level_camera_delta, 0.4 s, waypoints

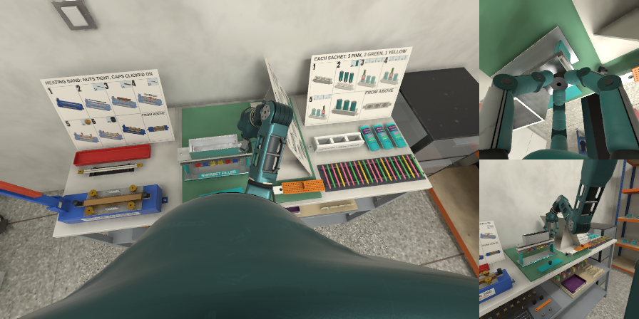R 32 661 416, -10 99 0, 55 5 -84, 18, tips 0 -18 150, 15 8 150, -15 8 151. Base. Head -7 62. Camera 823, 0 88 47, 100 0 0

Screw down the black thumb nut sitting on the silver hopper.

R500500499500524500485t500522487i471483478m531482476 B500500500
